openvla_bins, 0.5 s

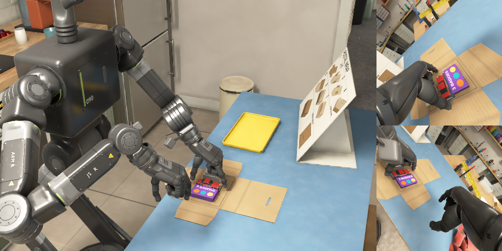R -42 189 1186, 3 86 50, 100 -4 1, 40, tips 15 9 125, 15 84 125, 6 44 75, -10 40 67, -21 39 59. L 64 171 1387, 3 86 50, -92 -18 35, 65, tips 15 7 124, 15 -101 125, 6 -44 71, -10 -41 63, -22 -40 57. Base. Camera 869, -3 -87 -50

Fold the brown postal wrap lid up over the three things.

121 117 163 128 115 120 82 128 134 128 128 121 128 128 128 127 128 128 127 128 128 128 139 85 132 129 133 130 172 128 127 128 128 129 128 128 128 129 128 128 130 128 128 130 128 128 128
